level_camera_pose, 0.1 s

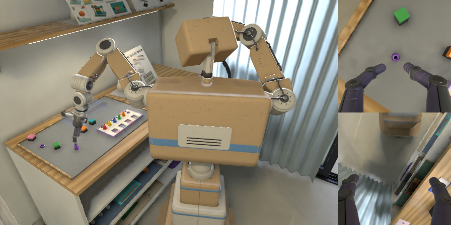R 244 520 1184, 0 100 0, -99 0 14, 126, tips 0 -74 146, 0 74 147. L -479 730 930, -32 95 -1, -4 0 100, 32, tips 0 25 146, 0 -24 147. Base. Camera 1600, -1 54 84, 100 2 0
R561630546500600500401500514126t500500500i500500500 L380682482468595499496500600032t500500500i500500500 B500500500

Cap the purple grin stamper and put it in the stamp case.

L380683482468595499495500600032
